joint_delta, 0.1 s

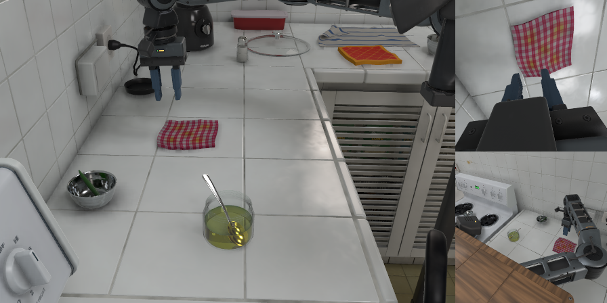R joints 50 89 -88 88 91 -94 128, 890 -93 1023, -6 1 -100, -100 1 6, 33. Torso joints 366. Camera 730 859 1432, 2 -86 -51, -100 -3 1

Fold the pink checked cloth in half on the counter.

R482472475451480521484492 T498
